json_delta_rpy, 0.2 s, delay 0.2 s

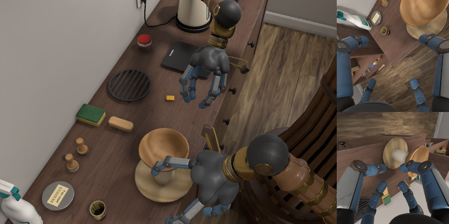R 609 -92 1053, 47 36 -81, 88 -19 43, 52, tips 0 -36 179, 36 0 179, 0 36 179, -36 0 179. L 801 214 1119, 47 -32 -82, -69 -71 -12, 159, tips 0 92 179, 87 0 179, 0 -87 179, -87 0 179. Camera 996 584 1981, -24 -57 -79, -92 39 0

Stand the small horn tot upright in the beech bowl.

{"right": {"position": {"x": -11.1, "y": -14.1, "z": 1.2}, "rotation": {"roll": -0.4, "pitch": 0.7, "yaw": 3.8}, "grip": 0.27}, "left": {"position": {"x": 32.1, "y": -24.5, "z": -17.1}, "rotation": {"roll": 2.7, "pitch": 0.3, "yaw": -1.2}, "grip": 0.66, "thumb": {"thumb_x": 0.0, "thumb_y": -6.1, "thumb_z": 0.0}, "index": {"index_x": -7.8, "index_y": 0.0, "index_z": 0.0}, "middle": {"middle_x": 0.0, "middle_y": 7.8, "middle_z": 0.0}, "ring": {"ring_x": 7.8, "ring_y": 0.0, "ring_z": 0.0}}}
